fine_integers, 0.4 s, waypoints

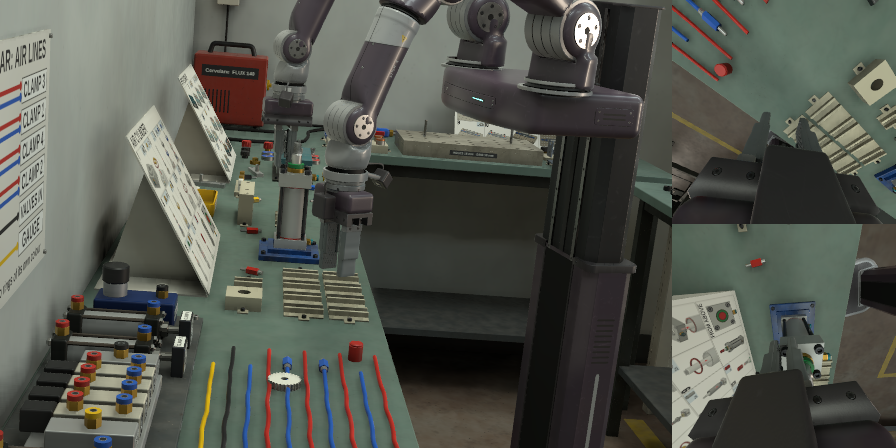R 457 -154 185, 0 0 -100, -100 10 0, 12. L 473 339 110, 0 0 -100, 34 -94 0, 39. Base. Camera 930 1868 543, -27 -93 -22, -96 26 9
45677,-15374,18470,-21097,23228,15,1206,47335,33916,11045,30908,5422,-20,3866,0,0,0

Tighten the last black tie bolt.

45349,-15411,18492,-18535,25422,54,0,47299,33917,11061,30915,5423,-10,3866,-2,0,-1
